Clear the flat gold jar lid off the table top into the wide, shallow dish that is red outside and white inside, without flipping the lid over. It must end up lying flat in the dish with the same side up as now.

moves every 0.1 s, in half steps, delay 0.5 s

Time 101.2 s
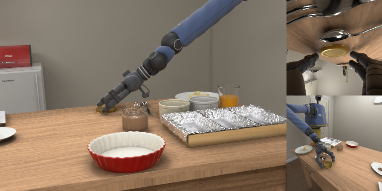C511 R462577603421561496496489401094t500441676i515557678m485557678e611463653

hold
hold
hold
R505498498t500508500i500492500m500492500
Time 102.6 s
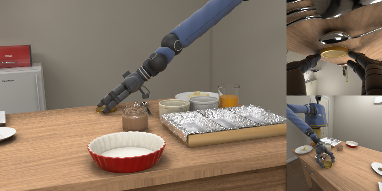C511 R462577603421561497496489401081t500448676i515552678m485551678e611463653

hold
Rt500505500
R503498499
hold
R503496499
R503492499
R503490499
R503486497
R501480496
R499472491
R493460474501498498500t500505500i500493500m500498500
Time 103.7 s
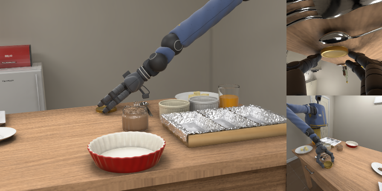C511 R462577603421561497496489401077t500450677i515551678m485547678e611463653

R488448453501496496500t500505500i500495500m500496500
R483448430501496496500t500499500i500499500m500499500e468486471
R492470448i500501500e473490475
R496486475
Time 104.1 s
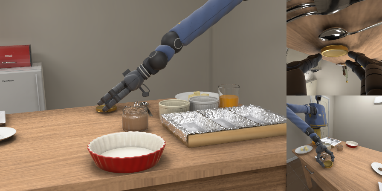C511 R462575602421561497496489401073t500452677i515549678m485547678e612463653

hold
R504496501t500498500i500502500m500502500
R503496503502498490500t500490500i500510500m500510500
R502494505502496477500t500486500i500515500m500515500
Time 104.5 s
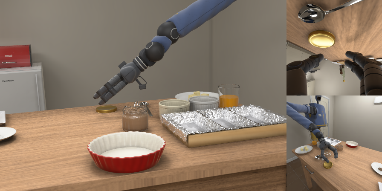C511 R459566591422563495498489401066t500455677i515544678m485545678e609460651

R503490510504496467500
R505492517505498463500t500493500
R504494518503498463500
R505496521503496463500
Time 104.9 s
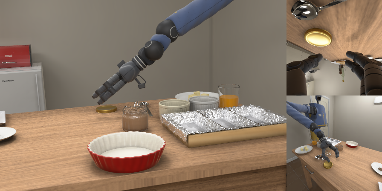C511 R459566591423564495498490401071t500452677i515546678m485546678e608459650

R505498521505496463500
R505500521505496463500e439486424
R506504519505496463500e433488411
R505506517505498463500
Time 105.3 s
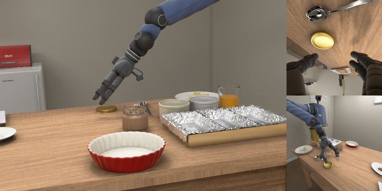C511 R459566594439579495499493400098t500439677i515560678m485560678e603455646

R503510514505498463500
R503514510505496463500
R504512508505498470500
R504508501505498476500
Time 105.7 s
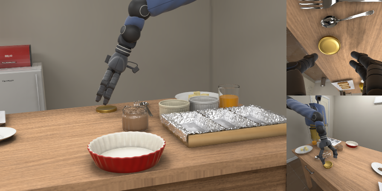C511 R461567598458591495500495400099t500439677i515560678m485560678e595451636

R508508503503500482500e450546364
R511514504502500484500e458560361
R509502503504498484500e461580345
R502488490e474580369
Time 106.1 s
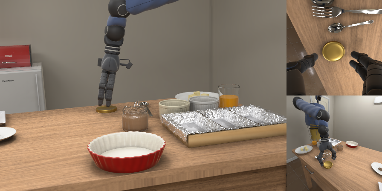C511 R461571602485599496503497400099t500439677i515560678m485560678e582451615

R502488484503498497500e488556423
Re498532471
R511498498503500499500
R513498500
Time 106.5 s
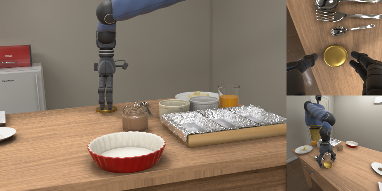C511 R462574604499600497502497400099t500439677i515560678m485560678e573457592

hold
R510496497t500502500i500499500m500498500
R510498497t500504500i500498500e503504503
R511502498501500503500t500502500i500499500m500499500e501496513
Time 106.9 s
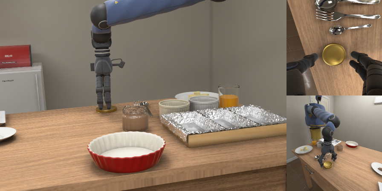C511 R461573602502600498504498400099t500439677i515560678m485560678e570466576

R513504500t500502500i500499500m500499500e503498516
R511506498t500504500i500497500m500497500e501504509
R511506498e502510501
R510506497t500498500i500499500m500499500e503520492
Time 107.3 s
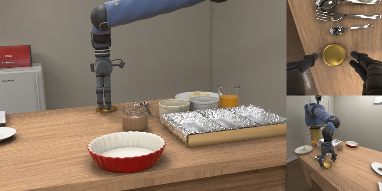C511 R461573603502600499503499400099t500439677i515560678m485560678e570467575

R510506497t500497500m500501500e501530485
R510508497e501530485
R510506497e502532484
R511506500e501530485
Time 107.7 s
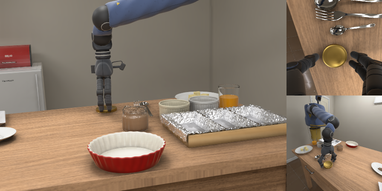C511 R461576603502600499503499400092t500443677i515558678m485557678e570463579

R510494497
hold
R509494499
hold
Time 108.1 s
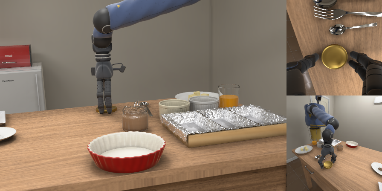C511 R461577603502600499503499400093t500441677i515557678m485557678e570464580

hold
hold
R511498498t500505500i500495500m500495500
R511502498i500496500
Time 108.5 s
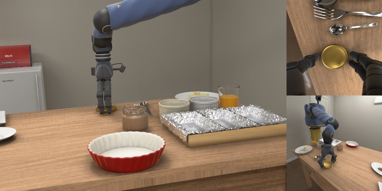C511 R461577603501600499503499400094t500441677i515557678m485558678e570464579

Rt500503500i500498500m500497500
Rt500506500i500496500m500496500
Rm500496500
hold
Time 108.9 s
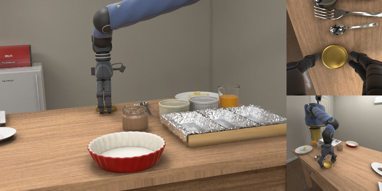C511 R461577603501600499504499400094t500441677i515557678m485558678e570463580

Rt500505500i500496500m500495500
Rt500505500i500496500m500495500
Rt500505500i500496500m500495500
Rt500506500i500496500
Rm500496500
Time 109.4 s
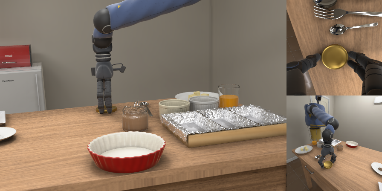C511 R461578603501600499503499400083t500447677i515552678m485553678e570464580

Ri500496500
R511498498499500502500m500495500
R511496498
R511490500
R508482496
R507472492
R503460475t500506500i500495500
R501450458t500505499i500495499m500496499
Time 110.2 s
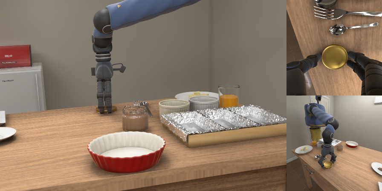C511 R461578603501600500504499400079t500449677i515550678m485551678e571463581

R496448430t500499500i500500499m500500501
R496454413t500497500i500501500m500501500
R503474435
hold
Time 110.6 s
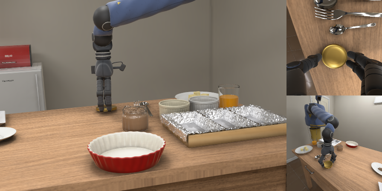C511 R461575602501600499504499400073t500452677i515548678m485548678e571460582

hold
R510498512500508500500t500498500i500502500m500501500
R512498524500518500500t500490500i500510500m500510500
R517502536500526500500t500488500i500512500m500512500
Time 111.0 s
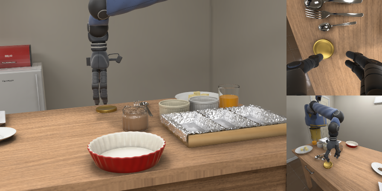C511 R458566589500600499504499400069t500454677i515545677m485546678e569453577

R521508548500532500500m500510500
R522514551500534500500
R521520548500532500500
R517522534500524500500
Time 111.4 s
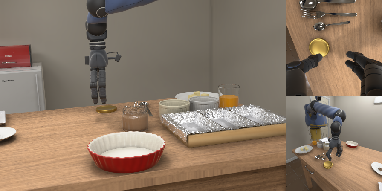C511 R458565587501600499503499400072t500452677i515546678m485547678e569453576

R516524521500516500500
R514522507
R513522500e504522501
R510518497e502512505
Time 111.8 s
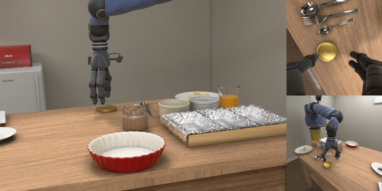C511 R460567597501600499480499402094t500441677i515558678m485558678e570458577

R511512500e502510505
R511506498e503516499
Re500518494
hold
